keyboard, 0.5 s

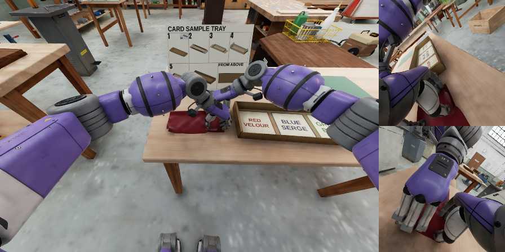R 117 416 401, -9 100 -4, -99 -8 12, 38, tips 15 20 124, 21 74 126, 4 73 125, -12 74 121. L 110 419 327, -2 100 7, -100 -2 4, 42, tips 15 -20 124, 20 -81 124, 4 -75 124, -13 -73 122. Base. Camera 1274, 0 78 62, 100 0 0

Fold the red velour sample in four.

R> a5 w1 x9 thumb -1 3 0 index 0 -7 0 middle 0 -6 0 ring 0 -5 0 L> a4 f1 s1 x41 thumb 2 -33 -9 index 0 19 -1 middle 0 12 -2 ring 0 1 0
